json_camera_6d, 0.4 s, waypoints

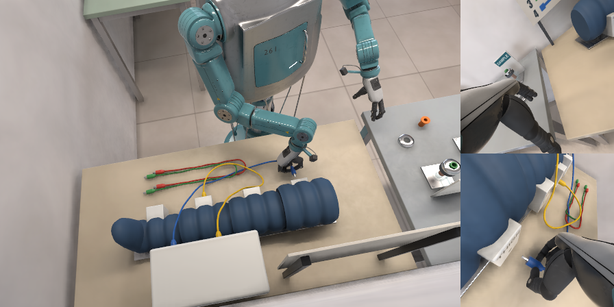R 249 67 1174, 45 53 72, -89 28 36, 4, tips 17 33 106, 19 59 108, 7 45 63. L 527 -182 1159, 7 44 90, -48 -78 42, 96, tips 15 12 123, 21 -106 124, 4 -106 125. Base. Camera 1928, -7 -44 -90
{"right": {"position": [0.249, 0.067, 1.174], "rotation": [0.013, 0.802, -0.597, -0.892, 0.279, 0.355], "gripper": 0.004, "thumb": [0.017, 0.033, 0.106], "index": [0.019, 0.059, 0.108], "middle": [0.007, 0.045, 0.063]}, "left": {"position": [0.527, -0.182, 1.159], "rotation": [-0.877, 0.455, -0.154, -0.475, -0.775, 0.416], "gripper": 0.096, "thumb": [0.015, 0.012, 0.123], "index": [0.021, -0.106, 0.124], "middle": [0.004, -0.106, 0.125]}, "base": [0.000, 0.000, 0.000]}

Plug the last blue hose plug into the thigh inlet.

{"right": {"position": [0.251, 0.074, 1.170], "rotation": [0.012, 0.802, -0.597, -0.892, 0.278, 0.356], "gripper": 0.000, "thumb": [0.020, 0.040, 0.103], "index": [0.020, 0.050, 0.103], "middle": [0.007, 0.045, 0.063]}, "left": {"position": [0.527, -0.182, 1.159], "rotation": [-0.877, 0.455, -0.155, -0.475, -0.775, 0.416], "gripper": 0.096, "thumb": [0.015, 0.012, 0.123], "index": [0.021, -0.106, 0.124], "middle": [0.004, -0.106, 0.125]}, "base": [0.000, 0.000, 0.000]}
